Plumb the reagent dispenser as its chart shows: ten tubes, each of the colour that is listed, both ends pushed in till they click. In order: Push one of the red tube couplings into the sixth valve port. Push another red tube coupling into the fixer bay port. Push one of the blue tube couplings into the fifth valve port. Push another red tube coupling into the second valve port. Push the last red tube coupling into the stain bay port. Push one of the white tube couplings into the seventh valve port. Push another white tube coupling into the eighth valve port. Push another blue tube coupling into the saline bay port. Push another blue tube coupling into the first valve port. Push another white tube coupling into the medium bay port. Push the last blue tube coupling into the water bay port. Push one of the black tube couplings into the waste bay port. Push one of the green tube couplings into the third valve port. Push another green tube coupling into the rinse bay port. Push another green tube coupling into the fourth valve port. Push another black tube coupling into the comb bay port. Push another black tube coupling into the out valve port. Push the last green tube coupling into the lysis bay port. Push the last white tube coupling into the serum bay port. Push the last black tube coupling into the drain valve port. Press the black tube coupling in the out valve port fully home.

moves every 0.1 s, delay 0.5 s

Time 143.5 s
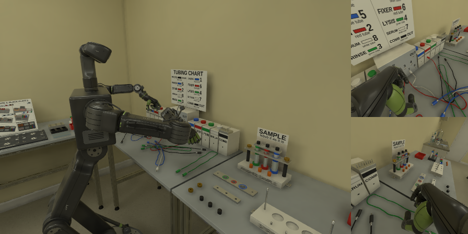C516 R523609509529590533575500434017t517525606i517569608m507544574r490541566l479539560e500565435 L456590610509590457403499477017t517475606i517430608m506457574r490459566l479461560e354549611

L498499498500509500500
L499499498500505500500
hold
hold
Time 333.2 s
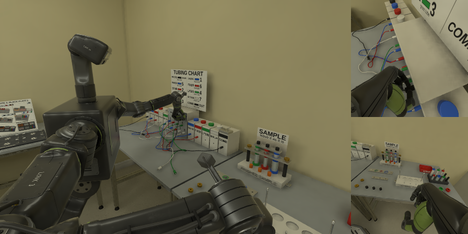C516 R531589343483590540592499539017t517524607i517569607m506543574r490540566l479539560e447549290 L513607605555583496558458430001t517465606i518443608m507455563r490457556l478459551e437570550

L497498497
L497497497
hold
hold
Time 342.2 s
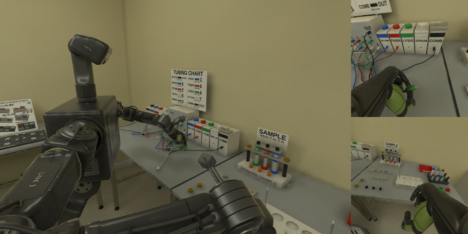C516 R532589343483590540592500539017t517524607i517569607m506543574r490540566l479539560e447549290 L513622517539589474473484405002t517466606i518444608m507455562r490458556l478459551e425579549

L514503525497476499500e520510489
L515505526497476499500e520510488
L516505528497476498500
L518507529497477498500
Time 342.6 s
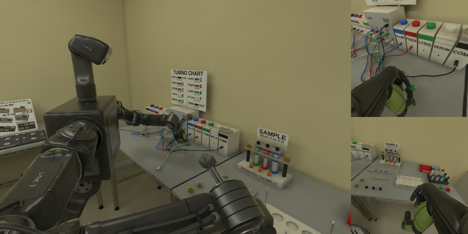C516 R532589343483590540592499539017t517524607i517569607m506543574r490540566l479539560e447549290 L519623528545588485508479403002t517466606i518444608m507455562r490458556l478459551e432585545

L522509529498481498500
L523511528499486499500
L519510521500493499500
L513508513
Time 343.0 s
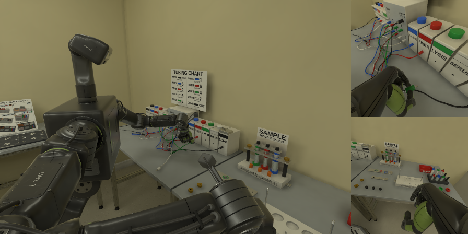C516 R532589343483590540592499539017t517524607i517569607m506543574r490540566l479539560e447549290 L526625540549587498542474413002t517466606i518444608m507455562r490458556l478459551e441589540

L505504507
hold
L499499501500500500500
hold
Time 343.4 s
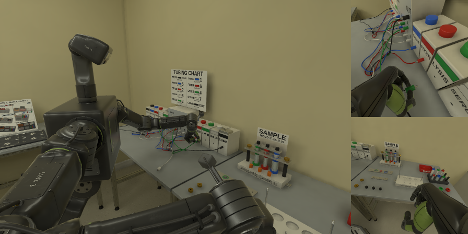C516 R532590343483590540592500539017t517524607i517569607m506543574r490540566l479539560e447549290 L536630551550586506559471425002t517466606i518444608m507455562r490458556l478459551e451590534

hold
L504501505499500501500
L508502511499500502500
L510502513498500502500
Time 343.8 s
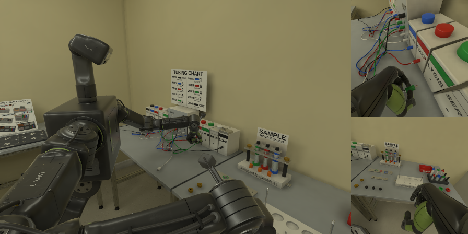C516 R532589343483590540592499539017t517524607i517569607m506543574r490540566l479539560e446549290 L537631553551586507559471425002t517466606i518444608m507455562r490458556l478459551e453590534

L511501513498500502500
L510500511
L507499508
L505499505
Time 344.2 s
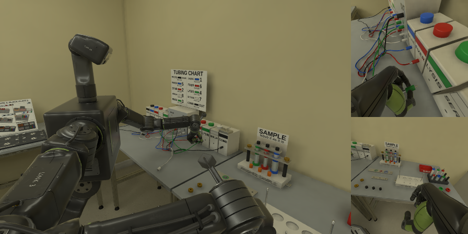C516 R532589343483590540592500539017t517524607i517569607m506543574r490540566l479539560e447549290 L539632555549587506559471425002t517466606i518444608m507455562r490458556l478459551e455589533

L504498505
L503499504
L503499503
L502498503
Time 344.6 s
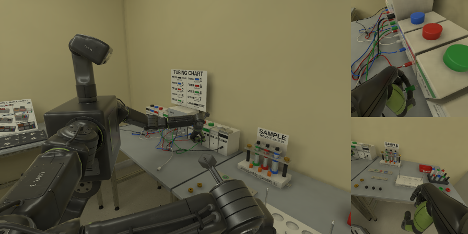C516 R532589343483590540592500539017t517524607i517569607m506543574r490540566l479539560e446549290 L544633560547588504560471425002t517466606i518444608m507455562r490458556l478459551e460587530

L502498503
L502498503
hold
hold
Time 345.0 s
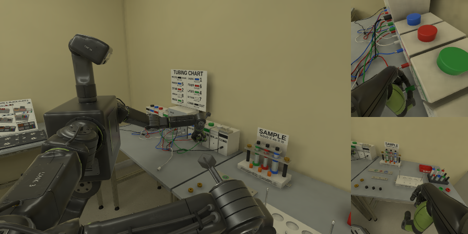C516 R532589343483590540592499539017t517524607i517569607m506543574r490540566l479539560e446549290 L546633561547588504560471425002t517466606i518443608m507455562r490458556l478459551e463586529

hold
L501498502t504484491i504517489r500499499
L502498503
L504497503t504483490
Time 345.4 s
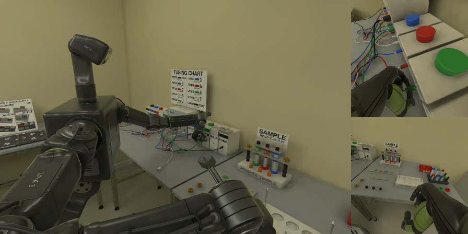C516 R532589343483590540592499539017t517524607i517569607m506543574r490540566l479539560e447549290 L546632561547588504560471425002t517466606i518443608m507455562r490458556l478459551e463585529

L505497504
L504498504
L503500504
hold
hold
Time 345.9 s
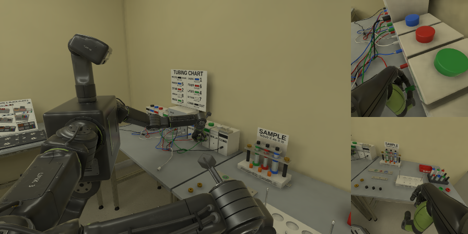C516 R532589343483590541592499539017t517524607i517569607m506543574r490540566l479539560e447549290 L546632562547588504560471425002t517466606i518443608m507455562r490457556l478459551e464585528

hold
L500499501
L498499500
L496499500
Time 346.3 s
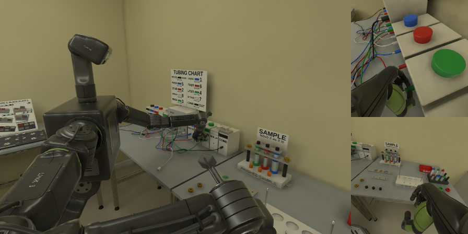C516 R532589343483590541592499539017t517524607i517569607m506543574r490540566l479539560e447549290 L547632562547588504560471425002t517466606i518443608m507455562r490457556l478459551e465585528

L495499499
hold
hold
L498498500t501487493i503513492
L499498501t500495498i501505498
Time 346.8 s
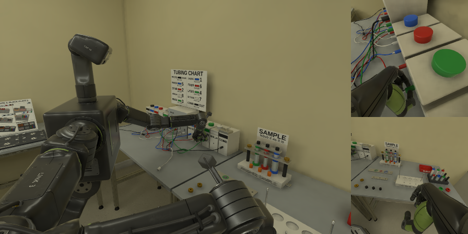C516 R532590343483590540592500539017t517524607i517569607m506543574r490540566l479539560e447549290 L547632562547588504560471425002t518466606i518444608m507455562r490457556l478459551e464585529

L499498502t500501500i500499500
Lt501504501i500497500
L499499501t501505501i500495500
L499498500t499511499i498486499m500501505r500501504l500500503
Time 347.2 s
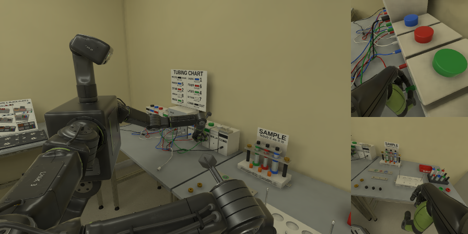C516 R532589343483590540592500539017t517524607i517569607m506543574r490540566l479539560e446549290 L547632562547588504560471425002t519466607i518444608m507455562r490457556l478459551e464585529

L495492499t498508500i498489499m500502507l500501503
L488484498t499503499i499494499m500501509r500502507l501502506e489497512
L478476492500503500500r500500504
L470473486500509501500t500498499m499500504r500500503l500500503
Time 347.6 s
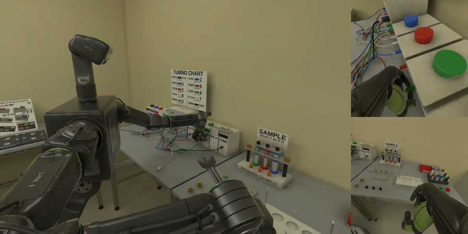C516 R532589343483590541592499539017t517524607i517569607m506543574r490540566l479539560e446549290 L547632562547588504560471425006t519469607i518441609m507455562r490457556l478459551e464585529

L469478483501516501500m499500502r500500502l500500502
L472486483502522501500m500500502r500500502
L475492482502525501500
L477494482502525501500r500501501l500500501
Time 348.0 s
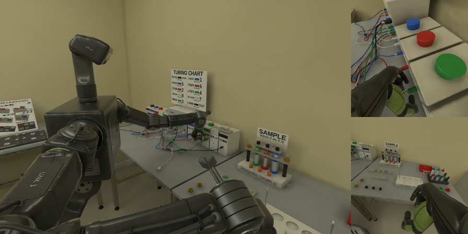C516 R532590343483590540592500539017t517524607i517569607m506543574r490540566l479539560e446549290 L544628561548588504560471425018t517477607i517430608m507457571r490459562l479460556e458585534

L478496483502526500500r500501501
L478497484502526500500e465481517
L479498484503525500500l501500500e467476516
L480499483503525499500e469476513
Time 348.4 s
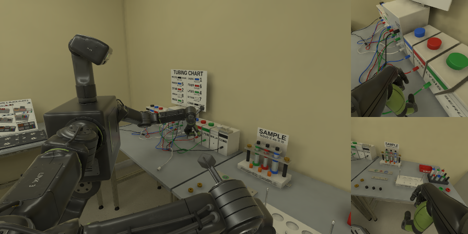C516 R532589343483590541592499539017t517524607i517569607m506543574r490540566l479539560e447549290 L531619554546588495539474411017t517475606i517430608m506457574r490459565l478461559e442584543

L480500483502526499500
L480500483502526499500
L480500482502525499500
L480500482502525499500
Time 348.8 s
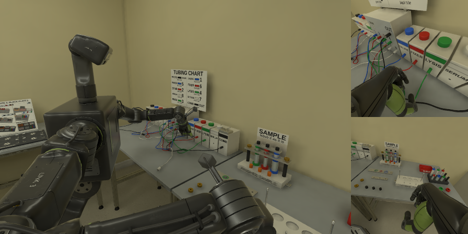C516 R532589343483590540592499539017t517524607i517569607m506543574r490540566l479539560e447549290 L522618546541589481503478402017t517475606i517430608m507457574r490460566l478461559e427576550

L481501483502526498500
L482502483501526498500
L482502483501525498500
L482503483501525498500
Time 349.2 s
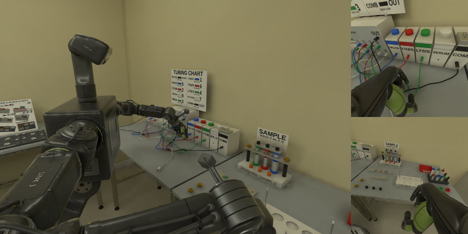C516 R532589343483590540592500539017t517524607i517569607m506543574r490540566l479539560e447549290 L513619538533590471466483408017t517475606i517430608m507457574r490460566l479461559e415564555

L483503483501525497500
L483503482501526497500
L482504482500526498500
L483505483500524498500
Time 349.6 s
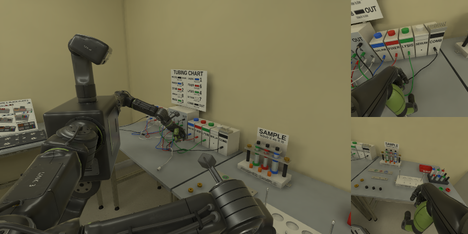C516 R532589343483590540592500539017t517524607i517569607m506543574r490540566l479539560e447549290 L504620529521590462429487430017t517475606i517430608m507457574r490460566l479461559e409548555

L487504486500520497500
L489503489500516498500
L490503491500514498500e510490498
L490503491500515498500e498503501
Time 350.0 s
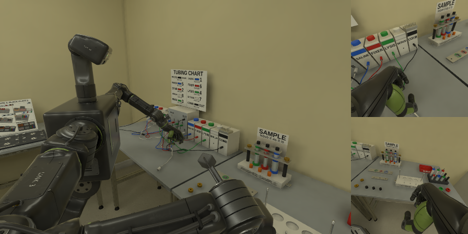C516 R532589343483590540592500539017t517524607i517569607m506543574r490540566l479539560e447549290 L497622522510590458410490458017t517475606i517430608m507457574r490460566l479461559e408538555

L487503488500518498500
L485504484499521498500
L483506481499524498500
L483508480499525497500
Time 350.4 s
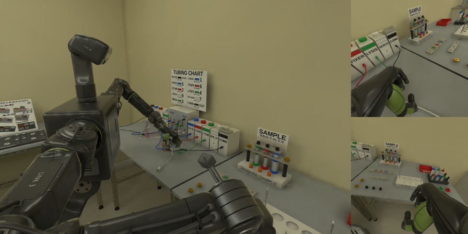C516 R532589343483590540592500539017t517524607i517569607m506543574r490540566l479539560e447549290 L492623516500590457401493485017t517475606i517430608m507457574r490460566l479461559e411532554

L483511479499523497500
L484512479499520498500
L486513483499513499500
L490512488
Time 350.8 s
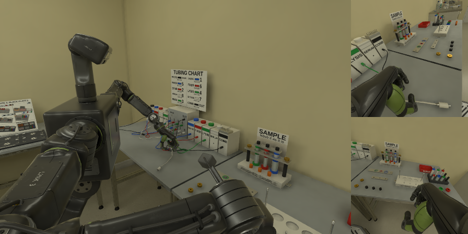C516 R532589343483590540592499539017t517524607i517569607m506543574r490540566l479539560e447549290 L486625510491590457401496512017t517475606i517430608m507457574r490460566l479461559e407540555

L494508494
hold
hold
hold
